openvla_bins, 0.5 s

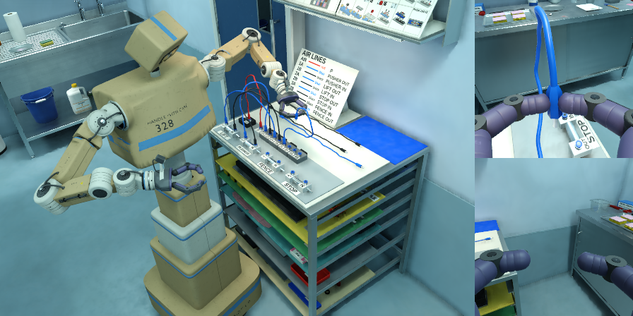R -103 57 1290, 100 -7 7, 10 57 -82, 40, tips 0 -28 130, 0 28 131. L 241 -167 1701, 27 75 -60, -96 23 -14, 6, tips 0 12 129, 0 -10 130. Base. Camera 1157, -10 -81 -58

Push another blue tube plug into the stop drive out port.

129 127 129 128 128 128 79 128 128 128 128 128 128 129 127 129 128 128 128 0 128 128 128 128 128 128 136 117 134
